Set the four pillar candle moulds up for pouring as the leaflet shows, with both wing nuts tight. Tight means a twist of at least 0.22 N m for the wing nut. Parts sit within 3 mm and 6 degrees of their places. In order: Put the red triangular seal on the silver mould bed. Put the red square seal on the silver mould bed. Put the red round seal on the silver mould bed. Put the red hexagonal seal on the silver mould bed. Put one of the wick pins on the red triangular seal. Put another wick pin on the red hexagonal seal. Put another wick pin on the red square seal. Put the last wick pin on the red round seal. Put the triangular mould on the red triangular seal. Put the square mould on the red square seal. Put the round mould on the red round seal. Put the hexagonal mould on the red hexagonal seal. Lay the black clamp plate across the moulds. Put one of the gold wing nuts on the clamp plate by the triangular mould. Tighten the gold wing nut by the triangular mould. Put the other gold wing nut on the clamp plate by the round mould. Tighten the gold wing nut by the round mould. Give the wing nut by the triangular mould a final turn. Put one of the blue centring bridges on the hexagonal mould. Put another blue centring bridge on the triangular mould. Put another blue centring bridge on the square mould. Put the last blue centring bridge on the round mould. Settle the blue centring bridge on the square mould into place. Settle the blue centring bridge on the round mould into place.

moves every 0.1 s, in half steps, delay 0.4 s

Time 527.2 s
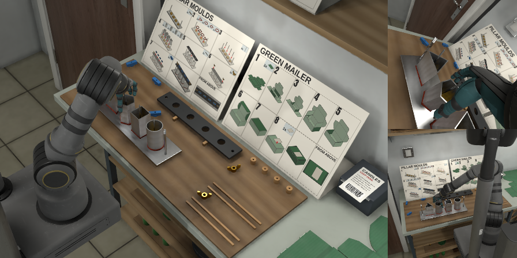C545 R447814588501600499537501593077t512495605i520584605m506584605e444720501

R583474516500516500500
R607488518502522500500
R623512514502528500500e549534512
R629534507502532500500
R630550497502534500500
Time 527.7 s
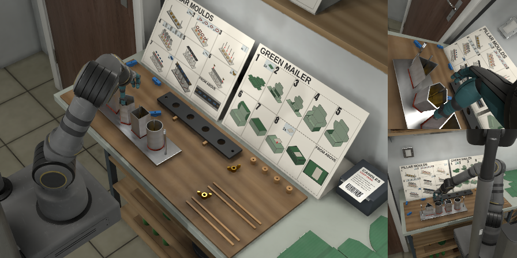C545 R452807590501600499540501592077t512495605i520584605m506584605e445720497

R632558487502536500500
R629562479502536500500
R627562468500536500500
R620558463500532500500e537540506
R608552459500526498500e535538498
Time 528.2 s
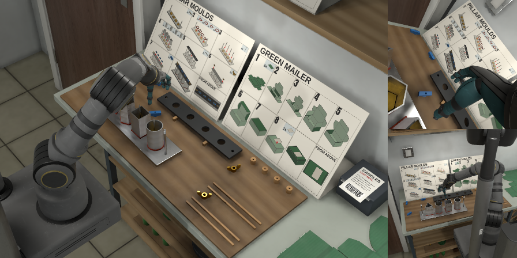C545 R477812591500600500558500581077t512495605i520584605m506584605e454727500

R589544462500520498500
R568534467500514498500
R542520479
R522510487
hold
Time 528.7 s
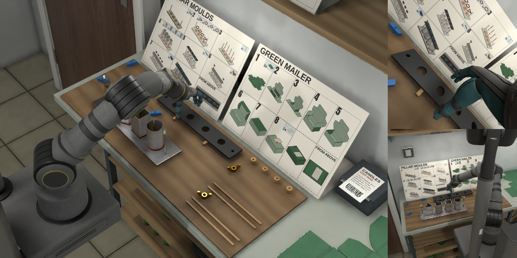C545 R499823584500600500573500568077t512495605i520584605m506584605e461734502

hold
hold
R500498500
R500500500
R498506502
